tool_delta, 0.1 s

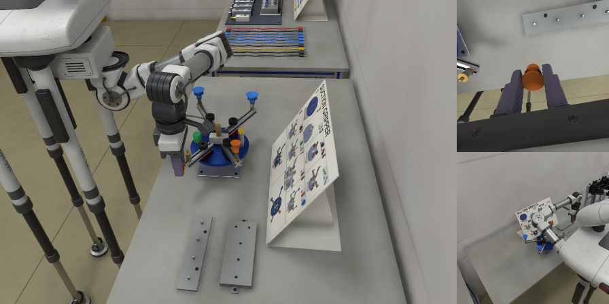R -154 613 696, 1 100 -1, -6 -1 -100, 26. Base. Camera 820, -3 63 77, 100 5 0

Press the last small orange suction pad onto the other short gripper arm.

R499448493501499506475 B500500500
